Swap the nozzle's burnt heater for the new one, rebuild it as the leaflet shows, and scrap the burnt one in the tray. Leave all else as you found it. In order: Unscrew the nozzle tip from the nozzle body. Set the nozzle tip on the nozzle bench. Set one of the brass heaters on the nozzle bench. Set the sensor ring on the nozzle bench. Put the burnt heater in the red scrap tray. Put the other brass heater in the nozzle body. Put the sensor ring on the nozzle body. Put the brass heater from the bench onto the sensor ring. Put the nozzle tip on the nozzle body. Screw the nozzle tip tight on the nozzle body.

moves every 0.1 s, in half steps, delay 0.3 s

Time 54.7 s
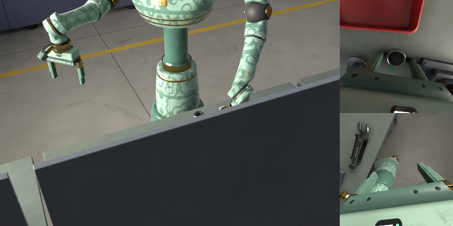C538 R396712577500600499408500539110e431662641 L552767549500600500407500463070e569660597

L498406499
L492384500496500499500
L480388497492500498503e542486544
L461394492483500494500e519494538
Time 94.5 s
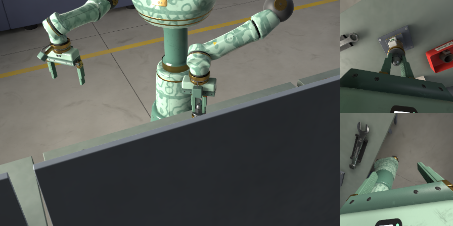C538 R396712577500600499408500539110e430662641 L515729545500600500591500459023e577640562

hold
hold
L501498502
hold
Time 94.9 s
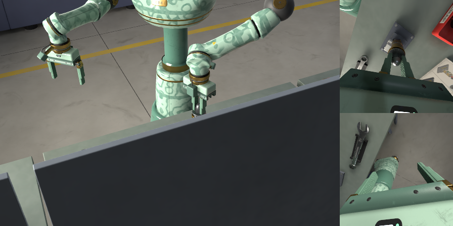C538 R396712577500600499408500539110e430662641 L515729545500600500568500427023e577639560

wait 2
L501498502500500500513
hold
L500498500
L498500499
L498500499500496500500
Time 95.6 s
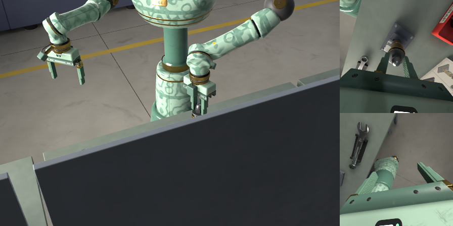C538 R396712577500600499408500539110e430662641 L516729546500600500568500427036e577639560

L498500499500462500500
L499500502500420500500
L501500502500396500500
L501500502500390500500
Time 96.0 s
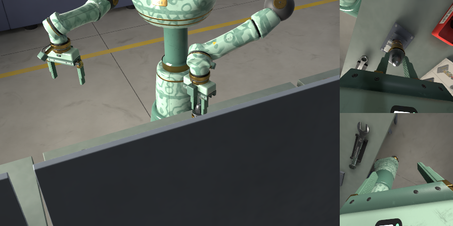C538 R396712577500600499408500539110e430662641 L516729545500600500571500429036e577639560

L500500500500388500500
L500500500500388500500
L500500500500390500500
L499500502500390500500
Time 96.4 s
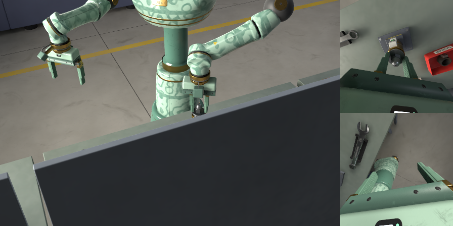C538 R396712577500600499408500539110e430662641 L516729546500600501600500495036e578642563

L499500502500390500500
L500500500501388498500
L500500500501388498500
L500500500500390500500
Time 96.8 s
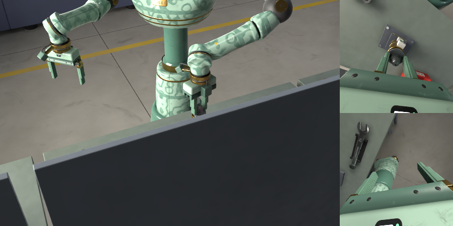C538 R396712577500600499408500539110e430662641 L516729546499600500565500576036e578646569

L499500502500390500500
L502500501500388500500
L500500500500388500500
L500500500500390500500
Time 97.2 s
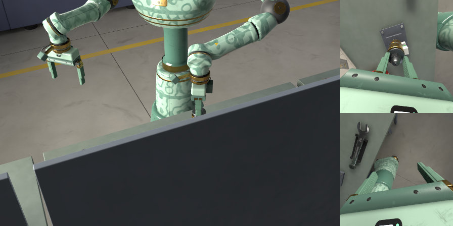C538 R396712577500600499408500539110e430662641 L516729546500600500491500600036e577649574

L499500502500390500500
L500500500500390500500
L500500500500388500500
L500500500500388500500
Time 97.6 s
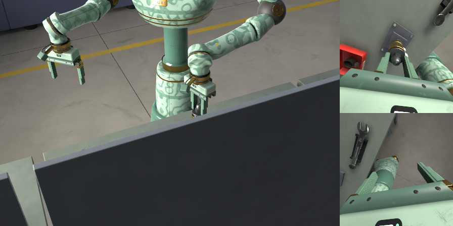C538 R396712577500600499408500539110e430662641 L516729546500600500422500562036e576653580

L499500502500390500500
L499500502500390500500
L500500500500388500500
L500498500500388500500
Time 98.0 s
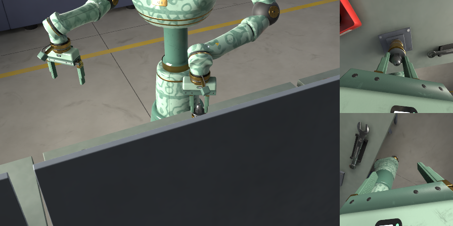C538 R396712577500600499408500539110e430662641 L516729546500600500400500496036e573656586

L500500500500390500500
L500500500500394500500
L501500502501426498500
L499500502501468498500
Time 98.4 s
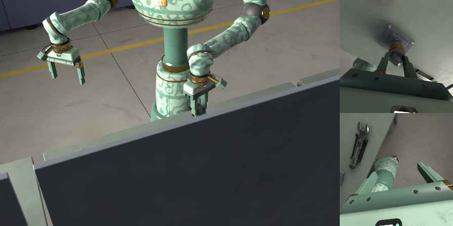C538 R396712577500600499408500539110e430662641 L516729546500600500434500425036e567660595

hold
L500500500498500499475
hold
hold
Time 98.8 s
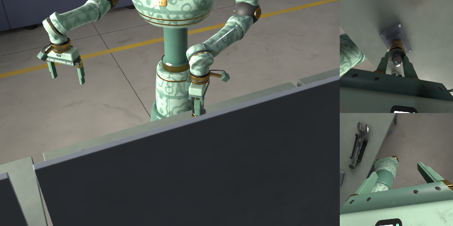C538 R396712577500600499408500539110e430662641 L516729546500600501471501404036e561662601

hold
L501500502500504500500
L499500502500538500500
L499500502500580500500
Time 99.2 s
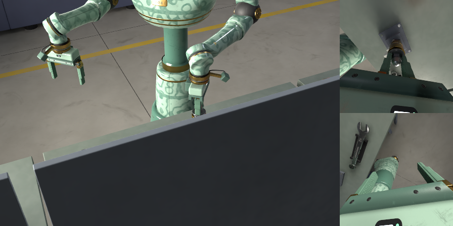C538 R396712577500600499408500539110e430662641 L516729545500600500472500404026e561662601

L499500504500604500500
L499500504500612500500e543482453
L501500504500612500500
L501500504500612500500
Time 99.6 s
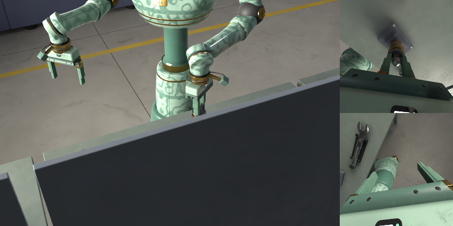C538 R396712577500600499408500539110e430662641 L516729545500600500431500427026e565661596

L501500504500612500500
L501500504500612500500
L501500504500612500500
L501500504500612500500
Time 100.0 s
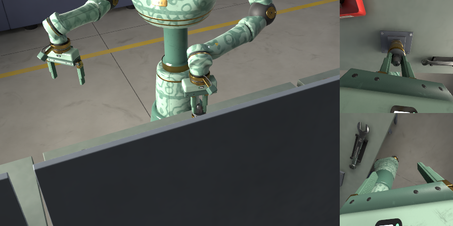C538 R396712577500600499408500539110e430662641 L515729545500600500401500489026e571658589

L501500504500612500500
L503500505500612500500
L503500505500612500500
L503500505500612500500
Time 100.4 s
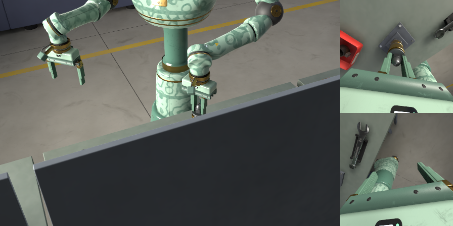C538 R396712577500600499408500539110e430662641 L515729545500600500423500564026e575654581

L503500505500612500500
L503500505500612500500
L503500503500612500500
L503500503498612499500
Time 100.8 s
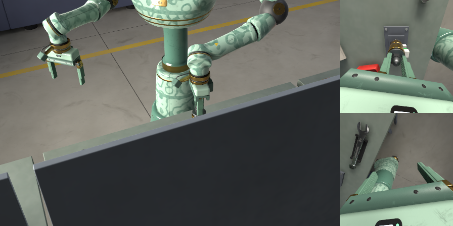C538 R396712577500600499408500539110e430662641 L515729545500600500503500600026e577649573

L503500503498612499500
L503500503498612499500
L503500503498612499500
L501500502498612499500
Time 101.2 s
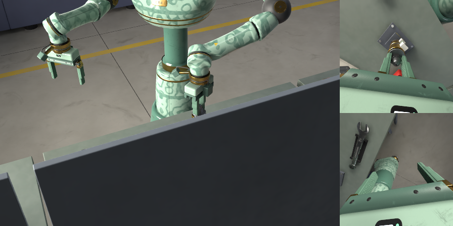C538 R396712577500600499408500539110e430662641 L515729545500600500575500567026e578645568

L501500502498612499500
L501500502500612500500
L501500502500612500500
L501500502500608500500
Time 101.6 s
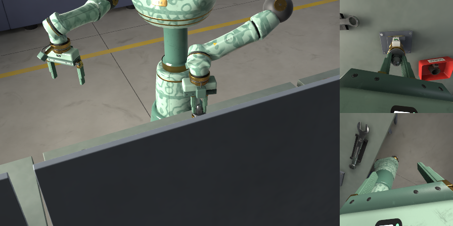C538 R396712577500600499408500539110e430662641 L515729545500600500600500502026e578643564

L501500502500574500500
L501500502500532500500
hold
hold
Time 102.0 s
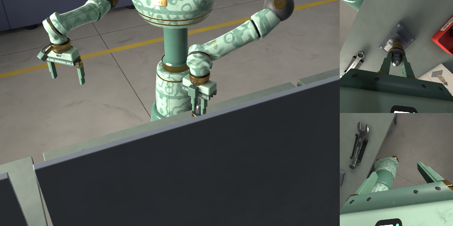C538 R396712577500600499408500539110e431662641 L516729545500600500573500432026e577639560

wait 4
L499500502500500500510
hold
L500498500
L500498500500490500500
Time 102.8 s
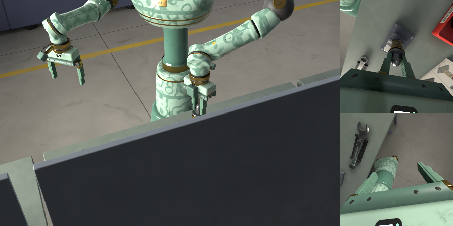C538 R396712577500600499408500539110e430662641 L516729545500600500568500427026e577639559

L501496498500478500500
L500496500500450500500
L500496500500418500500
L499498502500398500500
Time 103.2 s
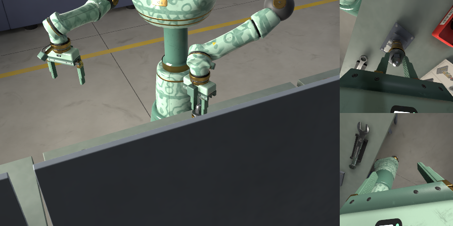C538 R396712577500600499408500539110e431662641 L516729545500600500573500432036e577639560

L500500500500392500500
L500500500500390500500
L500500500500390500500
L500500500500390500500
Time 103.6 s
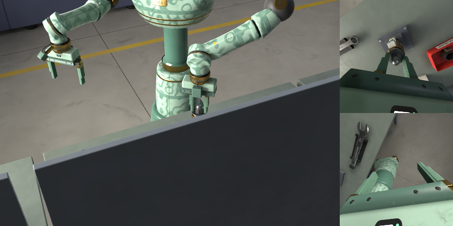C538 R396712577500600499408500539110e431662641 L516729546500600500600500492036e578641563

L499500502500390500500
L499498502500390500500
L500498500500392500500
L500500500501392498500
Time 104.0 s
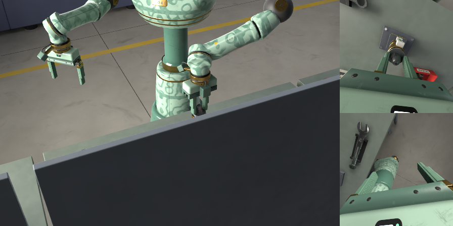C538 R396712577500600499408500539110e430662641 L516729545500600500581500558036e578643566

L500500500501390498500
L500500500500390500500
L500500500500390500500
L499500502500390500500
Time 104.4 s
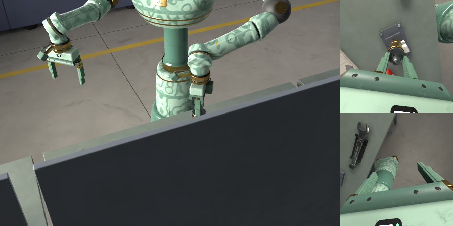C538 R396712577500600499408500539110e430662641 L516729545500600500515500599036e578647570

L499500502500392500500
L500500500500392500500
L500498500500390500500
L500498500500390500500
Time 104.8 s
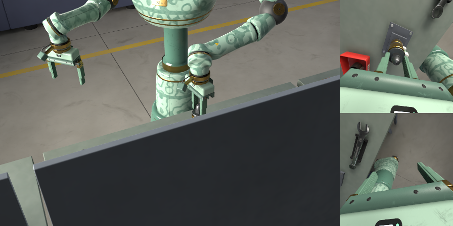C538 R396712577500600499408500539110e430662641 L516729545500600500432500574036e577651577

L499500502500390500500
L500500500501392498500
L500500500501392498500
L500500500500390500500
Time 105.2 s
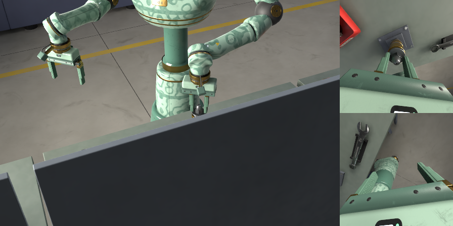C538 R396712577500600499408500539110e430662641 L516729545499600500400499503036e574655584

L502500501500390500500
L502498501498418499500
L500500500498462499500
L500500500
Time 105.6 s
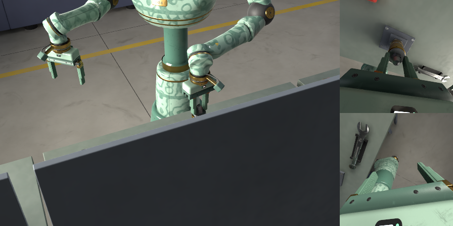C538 R396712577500600499408500539110e430662641 L516729545500600501428500431036e569659592

L500500500500500500475
hold
hold
hold
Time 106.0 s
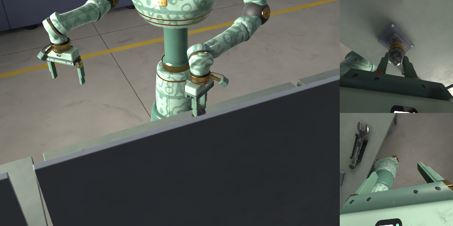C538 R396712577500600499408500539110e430662641 L516729545500600500440500420031e567660594

hold
L499498502500528500500
L499500502500572500500
L499500502500602500500
L499500502500610500500
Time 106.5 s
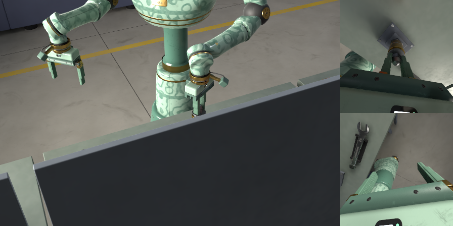C538 R396712577500600499408500539110e430662641 L516729545500600500435500424023e568660594

L501500502500612500500
L501500502498612499500
L501500502498612499500
L501500502498610499500
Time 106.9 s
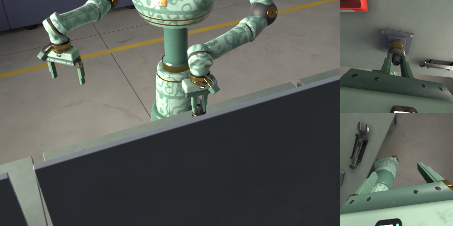C538 R396712577500600499408500539110e431662641 L515729545500600500401500490023e573656586

L501500502498610499500
L501500502500612500500
L503500503500612500500
L503500503500610500500
